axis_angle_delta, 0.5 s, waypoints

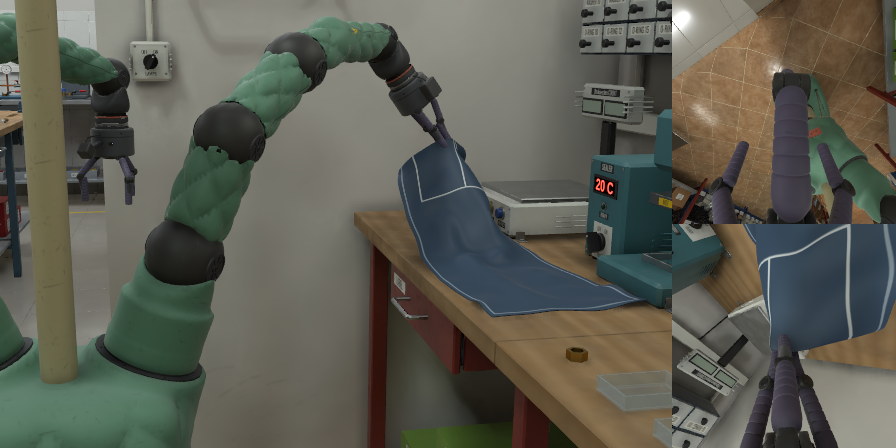R 438 -714 1091, 2 -59 -81, -3 81 -59, 7. L 493 -49 974, 0 0 -100, 0 -100 0, 102. Camera -1183 -184 1269, 96 -18 -21, -18 -98 1

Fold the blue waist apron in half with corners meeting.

right position: -8.6 -0.2 1.5; rotation: 0.74 0.06 0.67 0.8; gripper: 0.6
left position: -0.1 0.0 0.0
